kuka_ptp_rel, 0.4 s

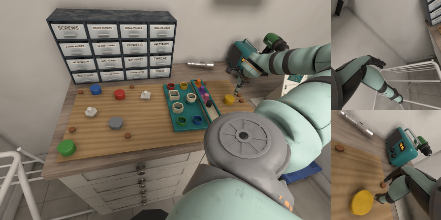R joints 81 136 -118 97 -124 47 -113, 156 -754 68, 0 1 -100, 11 -99 -1, 25, tips 13 13 105, 13 64 105, 5 36 62. L joints 115 75 -69 105 125 -108 91, 481 201 369, 0 0 -100, -100 0 0, 81, tips 13 10 103, 18 -89 104, 3 -90 105. Torso joints 271. Base. Head -52 42. Camera 93 -67 490, 39 -58 -71, -78 -62 7

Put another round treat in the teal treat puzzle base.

R: PTP_REL {A1 3.89, A2 -6.41, A3 -11.75, A4 -12.65, A5 10.23, A6 -11.65, A7 -2.59}
R: GRIP(17.9)
R: SET_thumb({thumb_x 0.0, thumb_y 3.3, thumb_z -0.5})
R: SET_index({index_x 0.0, index_y -2.7, index_z -0.5})
R: SET_middle({middle_x -0.1, middle_y 0.3, middle_z -0.9})
L: PTP_REL {A1 0.02, A2 0.12, A3 0.04, A4 0.01, A5 0.07, A6 -0.01, A7 -0.07}
